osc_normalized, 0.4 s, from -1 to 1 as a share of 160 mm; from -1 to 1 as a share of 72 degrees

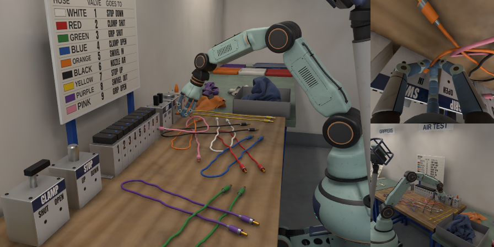R 610 -179 49, 42 -1 -91, 1 100 0, 3, tips 0 -14 147, 10 3 147, 0 4 144. Base. Camera 179 1203 461, 28 -91 -30, -96 -29 -1

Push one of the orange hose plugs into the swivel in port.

[-0.006, 0.000, 0.000, 0.000, 0.000, 0.000, 0.88, 0.000, -0.127, 0.020, 0.096, 0.051, 0.050, -0.091, 0.051, 0.046, 0.000, 0.000, 0.000]
